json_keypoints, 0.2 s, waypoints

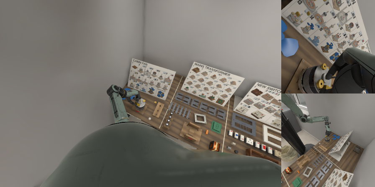R 565 -122 125, -38 -22 -90, 49 -87 0, 15, tips 20 32 149, 20 80 150, 8 52 90, -13 48 80. Base. Head -17 57. Camera 96 -21 1001, 52 -16 -84, -30 -95 0
{"arm": {"points": [610.3, -96.1, 233.3, 556.3, -107.3, 125.3, 573.4, -137.5, 125.5], "thumb": [19.6, 32.1, 148.6], "index": [20.4, 79.7, 150.0], "middle": [7.9, 52.2, 89.6], "ring": [-13.5, 48.1, 80.1]}, "base": [0.0, 0.0, 0.000], "head": [-0.302, 1.001]}

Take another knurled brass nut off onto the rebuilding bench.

{"arm": {"points": [611.9, -99.1, 217.2, 557.3, -108.7, 109.4, 573.4, -138.1, 109.2], "thumb": [19.6, 33.1, 148.6], "index": [20.4, 77.7, 150.0], "middle": [7.8, 52.3, 89.8], "ring": [-13.5, 48.0, 80.2]}, "base": [0.1, 0.0, 0.000]}
